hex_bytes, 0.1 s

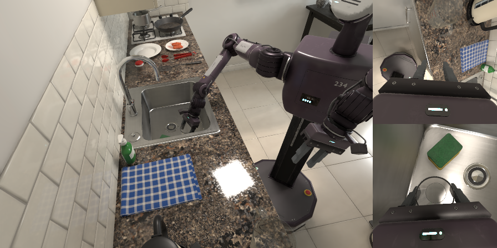R -90 930 827, -41 88 -23, -49 0 87, 79. L 308 569 358, -39 91 -14, -92 -37 12, 42. Camera 1733, -7 72 69, 100 9 0

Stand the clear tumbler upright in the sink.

8028078048008008016087FE80A8058008008019E3
